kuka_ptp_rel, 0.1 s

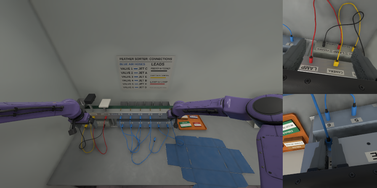R joints 119 29 30 94 -73 -39 67, 605 -232 174, 37 0 -93, 0 100 0, 13. L joints 155 41 5 115 -47 -49 42, 481 341 257, 17 0 -99, 0 100 0, 94. Torso joints 838. Base. Head 0 38. Camera 135 0 787, 79 0 -62, 0 -100 0

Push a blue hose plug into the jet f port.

R: PTP_REL {A1 -0.22, A2 -0.14, A3 0.12, A4 -0.32, A5 0.16, A6 -0.03, A7 -0.14}
R: GRIP(0.0)
